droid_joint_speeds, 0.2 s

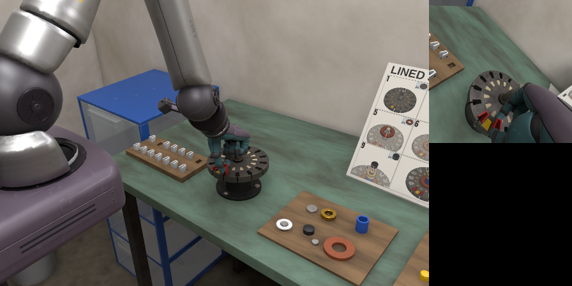R joints -1 44 -13 128 -36 -33 21, 452 -23 101, -2 -1 -100, 98 19 -2, 4, tips 15 33 124, 16 61 125, 7 44 63, -10 43 56, -22 42 51. Torso joints 826. Base. Camera -128 -538 592, 64 60 -48, 66 -75 -6

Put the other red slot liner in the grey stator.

[-0.03, 0.03, -0.03, 0.03, 0.05, -0.09, -0.05, 1.00, 0.000, 0.000, 0.000, 0.000, 0.000, 0.000, 0.000, 0.000, 0.000, 0.000, 0.000, 0.000, 0.000, 0.000, 0.000, 0.000, 0.000, 0.000, 0.00]
